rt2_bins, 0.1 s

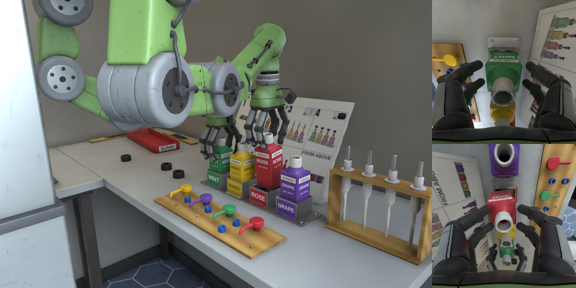R 490 -45 980, 2 0 -100, -100 1 -2, 47, tips 18 -31 147, 18 31 147, -18 31 147, -18 -29 146. L 488 143 904, 0 0 -100, 100 0 0, 74, tips 18 45 146, 18 -45 146, -18 -45 146, -18 44 147. Base. Camera -190 -641 1220, 62 74 -27, 76 -65 -3

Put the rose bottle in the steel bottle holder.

0 131 128 129 128 129 128 187 128 132 128 128 124 128 128 124 128 128 130 128 128 128 128 128 128 128 105 128 128 128 128 128 128 128 128 128 128 128 128 128 128 128
